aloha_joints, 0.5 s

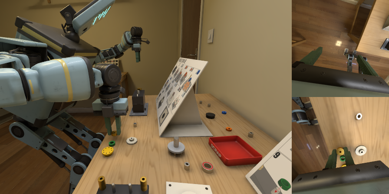R joints 112 71 -84 125 -96 88 -36, 418 -326 30, 0 0 -100, 100 0 0, 23. L joints 137 66 -74 109 105 -115 47, 448 363 248, 0 0 -100, 0 -100 0, 110. Torso joints 302. Base. Camera 570 -757 297, -6 95 -30, 100 5 -5
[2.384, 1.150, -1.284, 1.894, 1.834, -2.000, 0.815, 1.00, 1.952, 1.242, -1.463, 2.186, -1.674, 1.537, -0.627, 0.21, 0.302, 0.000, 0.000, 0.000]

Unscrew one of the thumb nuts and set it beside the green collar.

[2.384, 1.150, -1.284, 1.894, 1.834, -2.000, 0.815, 1.00, 1.941, 1.241, -1.467, 2.184, -1.685, 1.527, -0.627, 0.16, 0.302, 0.000, 0.000, -0.001]
